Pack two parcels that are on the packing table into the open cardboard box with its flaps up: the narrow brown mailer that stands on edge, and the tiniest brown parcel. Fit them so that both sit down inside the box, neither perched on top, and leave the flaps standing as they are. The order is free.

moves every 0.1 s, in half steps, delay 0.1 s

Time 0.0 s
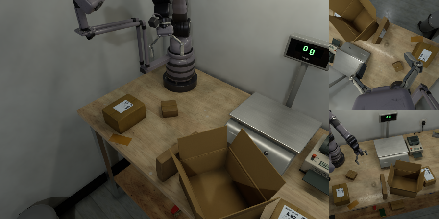C541 R502607438505593463401510511092

hold
R501512504504500499500
R501530511509500499500
R502552520520498498500
R504570527528496497500
R505580529535494497500
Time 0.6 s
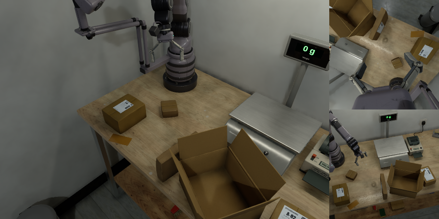C541 R502615441506596473401510511092

R505580529539492498500
R505576529540490501500
R506574527540490501500
R504572527540490501500
R502570526540490501500
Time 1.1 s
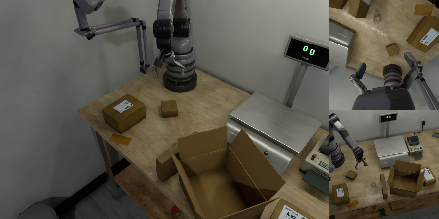C541 R503636449508599509400507506092

R503570524540490501500
R503570524540490501500
R503572524540488501500
R503572524538488500500
R503572524537488502500
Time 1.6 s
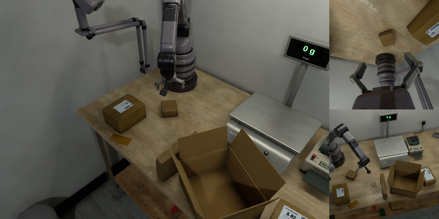C541 R504656455504589546400506498092

R503572524539488503500
R501574522539488503500
R501576522539488504500
R501580522535490503500
R499584521530490504500
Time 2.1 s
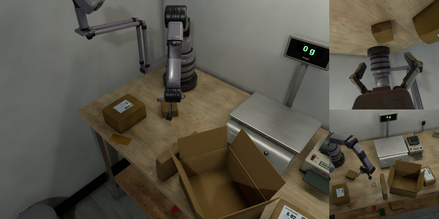C541 R504676461495567574401506489092

R499576516525494502500
R498556512515498501500
R500532506506500500500
hold
R500502500
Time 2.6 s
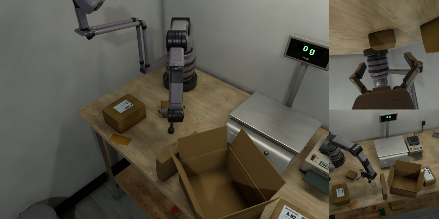C541 R504691465492554584401506486092

hold
hold
R500506506
R500518513
R497532522
R497540528
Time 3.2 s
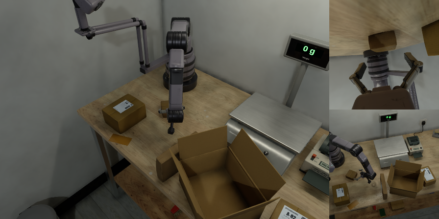C541 R504694467492554584401506486092

R496542532500498500500
R496538532
R497532528
R497522522
R499512515
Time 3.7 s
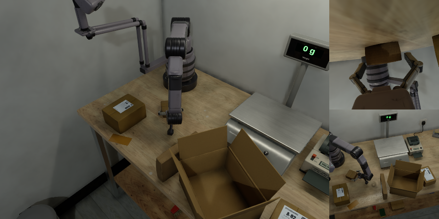C541 R503704475491554584401507485092

hold
R500502500
R500500500500500500460
R500500500500500500460
R500500500500500500460
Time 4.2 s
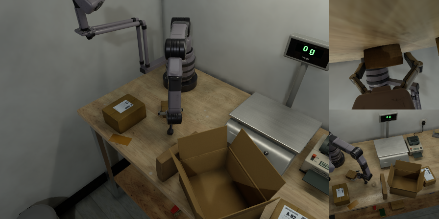C541 R503705476491554584401506485090

R500500500500500500460
R500500500500500500460
R500500500500500500490
R500500500500500500490
R500500500500500500490
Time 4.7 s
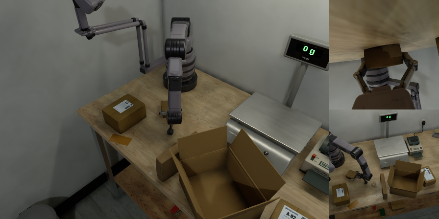C541 R503705476491554583401507485082

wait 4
R500482500498500499500
R501462498496502501500
R504438489489502501500
R508420475484500499500
R516410459475498498500
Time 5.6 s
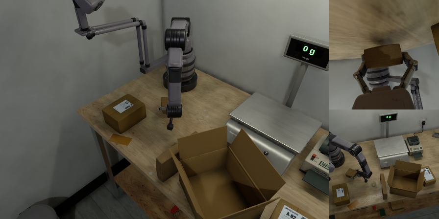C541 R503695474492559580401506486082

R522410446467498497500
R525414439463498498500
R525418437461498497500
R526420435461498496500
R526422435461498496500
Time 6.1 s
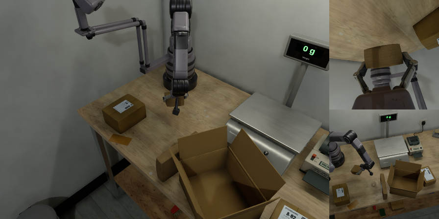C541 R510671459492582557402503482082

R527422433461498496500
R527424431462498494500
R528426427462496494500
R530430423462496494500
R531432420462498494500
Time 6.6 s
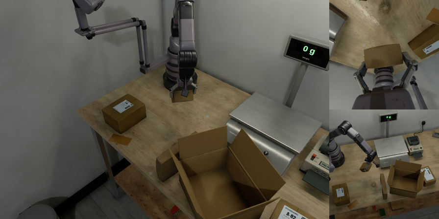C541 R517651440496597524402501479082

R532436416462498494500
R535442413465496492500
R537448409465496492500
R539460403467496491500
R539470401469496492500
